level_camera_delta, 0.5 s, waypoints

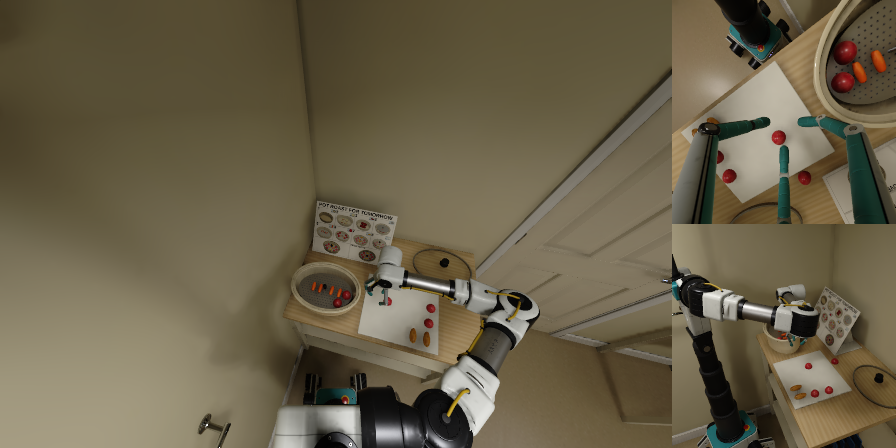R 181 1032 394, -2 100 -8, -18 7 98, 48, tips 0 -31 200, 26 15 199, -26 16 199. Base. Camera 1194, 0 79 61, 100 0 0

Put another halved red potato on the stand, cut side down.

R636535499505428503499t500500500i500500500m501500500 B500500500
